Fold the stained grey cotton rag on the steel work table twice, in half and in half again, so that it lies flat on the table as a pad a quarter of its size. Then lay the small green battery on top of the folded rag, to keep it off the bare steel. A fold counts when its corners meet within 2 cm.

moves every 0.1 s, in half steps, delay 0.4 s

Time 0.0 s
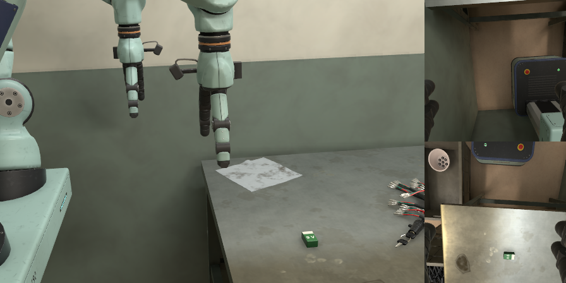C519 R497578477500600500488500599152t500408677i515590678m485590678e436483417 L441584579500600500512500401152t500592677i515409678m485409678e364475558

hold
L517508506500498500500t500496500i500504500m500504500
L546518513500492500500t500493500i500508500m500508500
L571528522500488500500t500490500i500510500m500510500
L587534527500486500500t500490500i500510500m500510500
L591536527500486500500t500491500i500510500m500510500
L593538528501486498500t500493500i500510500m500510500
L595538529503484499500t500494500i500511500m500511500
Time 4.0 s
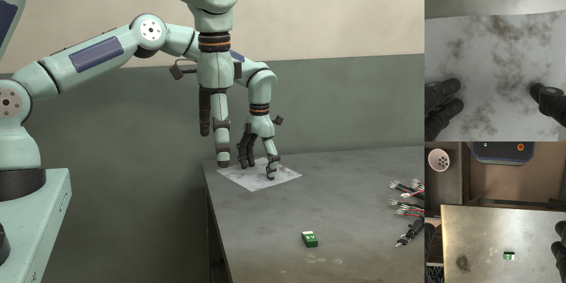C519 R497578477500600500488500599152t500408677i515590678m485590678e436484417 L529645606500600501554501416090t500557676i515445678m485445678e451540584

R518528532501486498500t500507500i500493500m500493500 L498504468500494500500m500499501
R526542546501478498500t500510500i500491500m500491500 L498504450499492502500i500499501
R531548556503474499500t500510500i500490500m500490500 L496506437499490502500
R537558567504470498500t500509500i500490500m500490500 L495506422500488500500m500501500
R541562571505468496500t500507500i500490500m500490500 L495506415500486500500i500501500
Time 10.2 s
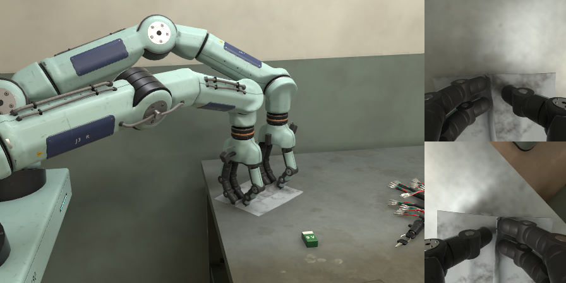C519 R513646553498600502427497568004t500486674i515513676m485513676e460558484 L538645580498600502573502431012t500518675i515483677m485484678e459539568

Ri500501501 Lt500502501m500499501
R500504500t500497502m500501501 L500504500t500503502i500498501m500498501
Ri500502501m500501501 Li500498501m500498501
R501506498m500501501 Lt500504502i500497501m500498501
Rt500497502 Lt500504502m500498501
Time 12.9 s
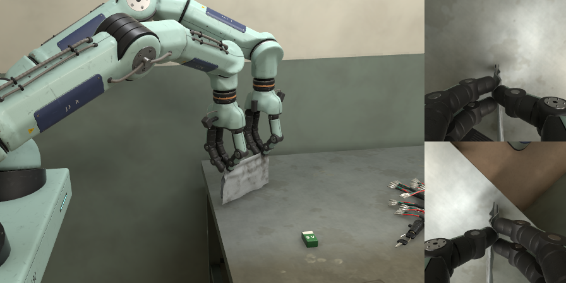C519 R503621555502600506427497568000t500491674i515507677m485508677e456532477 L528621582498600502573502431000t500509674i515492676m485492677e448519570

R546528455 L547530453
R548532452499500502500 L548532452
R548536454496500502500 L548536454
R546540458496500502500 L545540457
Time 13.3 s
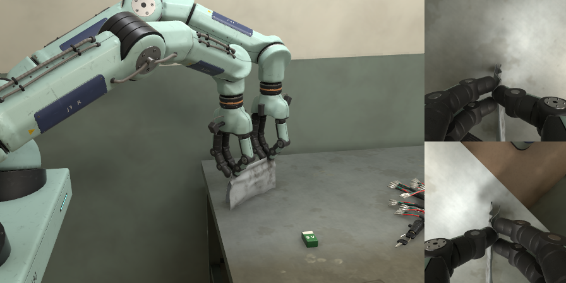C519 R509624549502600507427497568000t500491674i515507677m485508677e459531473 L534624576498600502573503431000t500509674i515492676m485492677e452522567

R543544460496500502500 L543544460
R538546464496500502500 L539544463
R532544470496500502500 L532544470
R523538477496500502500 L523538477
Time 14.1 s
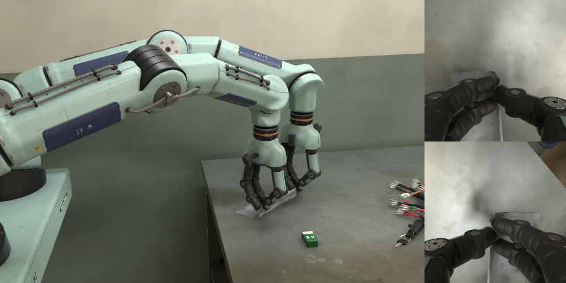C519 R526640532498600503427497568000t500491674i515507677m485508677e469545468 L552640560497600502573503431000t500509674i515492676m485492677e467547553

R500500500
hold
hold
R501498498t500499500i500501500m500501500 L503500499t500501500i500498500m500499500
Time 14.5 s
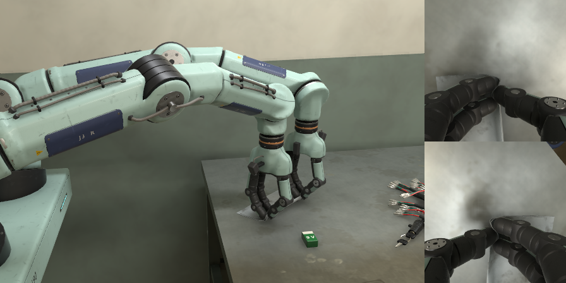C519 R529644530498600502427497568000t500491674i515507677m485508677e470549468 L554644557498600502573503431000t500509674i515492676m485492677e470554550

Rt500488501i500513501m500512501 L504498498t500513502i500487502m500488501
R502498497t500479502i500521501m500521501 Lt500521502i500480502m500480501
R502498497t500480502i500520501m500520501 L502498497t500520502i500481502m500480502
R504498498 L502498497m500487501
R504496498 L504496498i500495500
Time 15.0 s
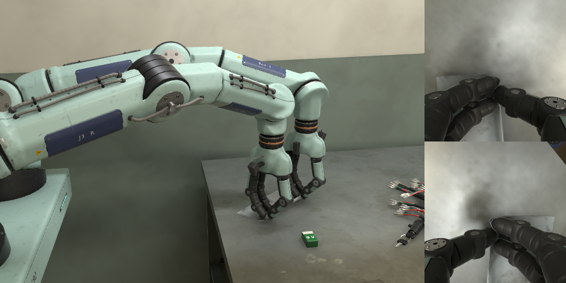C519 R529644530498600502427497568000t500491674i515507677m485508677e470550468 L554644557498600502573503431000t500509674i515492676m485492677e470554550

R502486497 L504486498m500498500
R502472497 L502472497
R502460497 L501460498
R500456500 L500454500
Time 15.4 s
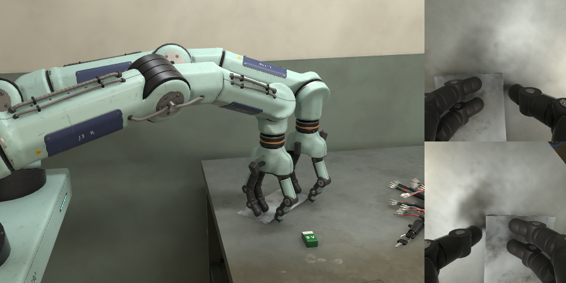C519 R529643529498600502427497568036t500470677i515528678m485528678e470549467 L555644557498600502573503431036t500530677i515472678m485472678e470555549

R489464510 L490464508
R478476522 L476474521
R467490532 L467488532
R465500535 L466500533e475456541
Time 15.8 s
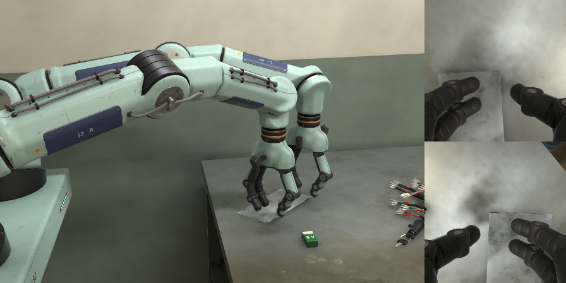C519 R530638529498600502427497568039t500468677i515530678m485530678e470547467 L556638556498600502573503431039t500531677i515470678m485470678e470553548

R472514527 L472516527
R480528518 L480528518
R496538502 L496536502
R512540488 L510540487
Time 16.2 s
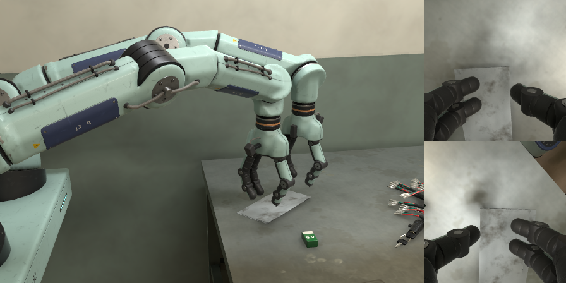C519 R526633533498600502427497568039t500468677i515530678m485530678e468543468 L552633560498600502573503431039t500531677i515470678m485470678e466543552

R522534478 L521536480
R522526478 L522526478
R518520483 L518518483
R513514487 L513514487
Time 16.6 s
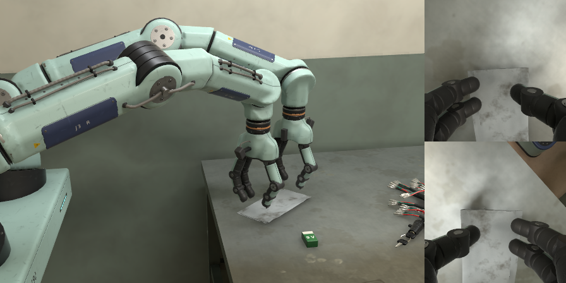C519 R522638537498600502427498568039t500468677i515530678m485530678e467544471 L547638564498600502573503431039t500531677i515470678m485470678e464541557

R510506492 L509508493
R504500498 L504500498
R500482500 L500482500
R498464499 L498466499
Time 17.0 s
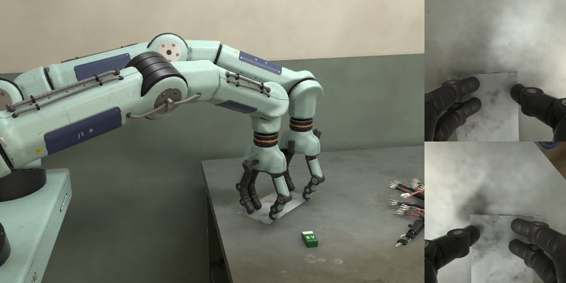C519 R526644532498600502427497568039t500468677i515530678m485530678e469549469 L552644560498600502573503431039t500531677i515470678m485470678e468550553

R500444488 L494458494500508500500
R500436472 L490464489500518500500
R504436446 L490474489500528500500
R506444424 L491484492500532500500
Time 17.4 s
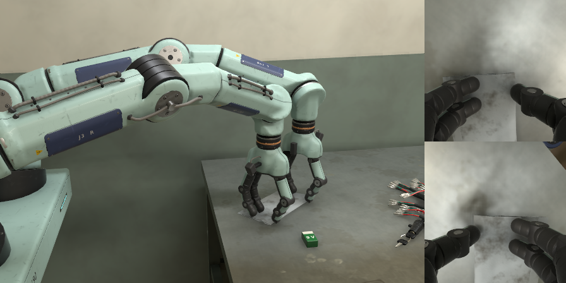C519 R527644531498600502427497568039t500468677i515530678m485530678e469549468 L553644559498600502573503431039t500531677i515470678m485470678e468551552

R506448413e507434422 L491488492500536500500
R504450409 L491488492500536500500
R491454406 L491488492500536500500
R477458409 L489488491500536500500
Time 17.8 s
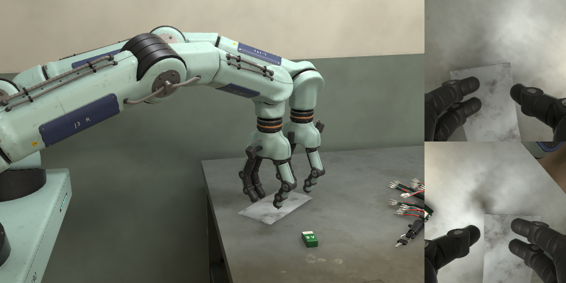C519 R528632526499600502427498568039t500468677i515530678m485530678e469538462 L551636557498600502564503423039t500531677i515470678m485470678e467544552

R458466414 L488488488500536500500
R443472419 L488488488500536500500
R434476420 L489488491500536500500
R431478424 L487488490500536500500e492484514
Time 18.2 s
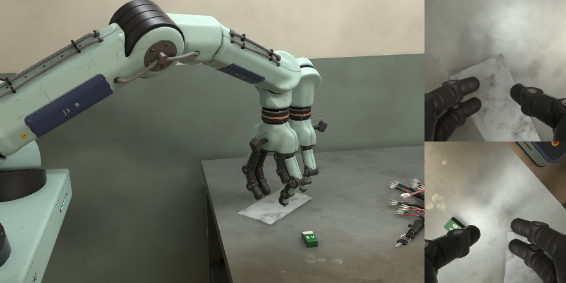C519 R528621507499600503427497568039t500468677i515530678m485530678e469523445 L549634556499600503542503409039t500531677i515470678m485470678e465539553

R434478423 L488488488500536500500
R435478426 L490488489500536500500
R438480428 L490488489500536500500
R443482435 L489488491500536500500
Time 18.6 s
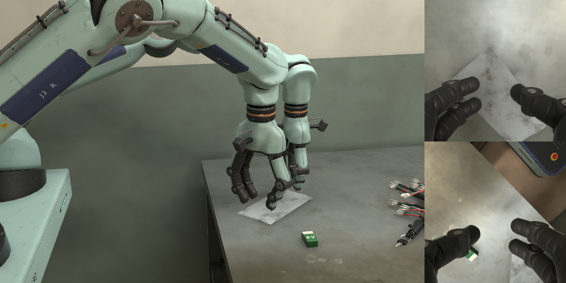C519 R517615489499600503427498568039t500468677i515530678m485530678e463507429 L547632553500600503516503401039t500531677i515470678m485470678e463534554

R454484449 L487488490499536502500
R464488462 L487488490499536502500
R479494476 L489488491500536500500
L490490489500536500500
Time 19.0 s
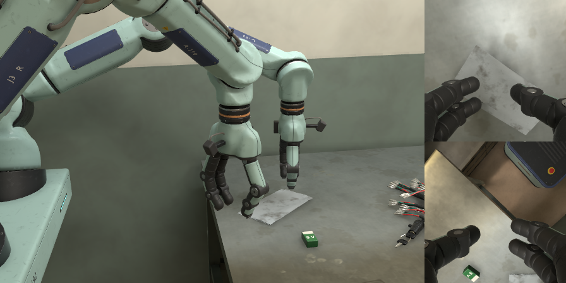C519 R504610473499600503427498568039t500468677i515530678m485530678e452495415 L545629551501600503489503401039t500531677i515470678m485470678e461531556

R500498500499500502500 L490490489500536500500
L489488491500536500500
L487488490500536500500
L490488489499534502500
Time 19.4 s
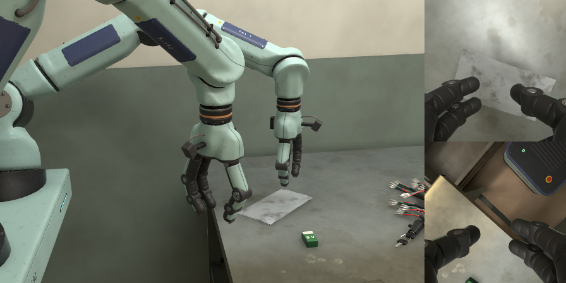C519 R496608464499600502427497568039t500468677i515530678m485530678e445490408 L542627549501600503463503407039t500531677i515470678m485470678e458527558

L494492494499522502500
hold
hold
L498500499500500500500
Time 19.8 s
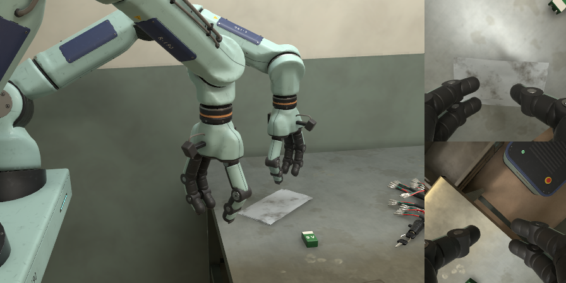C519 R496608464498600502427497568039t500468677i515530678m485530678e446490408 L540624547502600503439503421039t500531677i515470678m485470678e456524559

hold
hold
L494524506500498500500
L491548511e503518518
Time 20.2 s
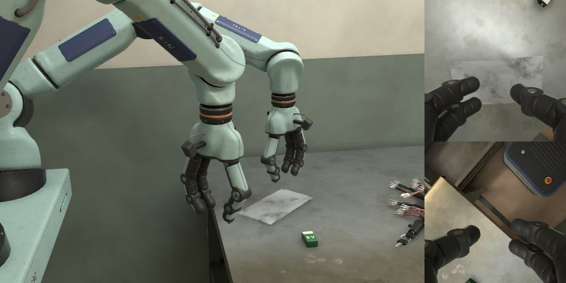C519 R496608464498600502427497568039t500468677i515530678m485530678e446490408 L539623546502600502432503427039t500531677i515470678m485470678e456524559

L486566515500498500500
L486568515500496500500
L488564512
L493554508
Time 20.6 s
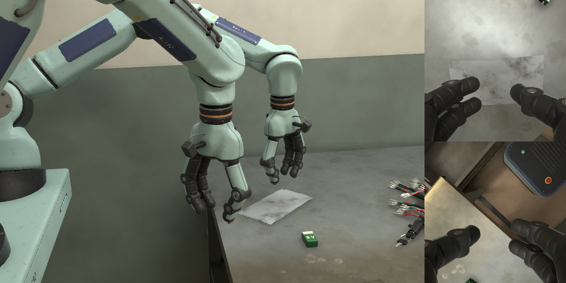C519 R496608464498600502427497568039t500468677i515530678m485530678e446490408 L538627547502600502432503427039t500531677i515470678m485470678e456524560

L495542504
L497532501
L500516500
hold
